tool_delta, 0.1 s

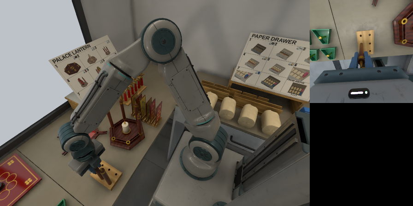R -228 581 229, 0 100 0, 49 0 87, 17. Base. Camera 1525, 1 70 72, 100 -1 0

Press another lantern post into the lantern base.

R501501483500500500483 B500500500
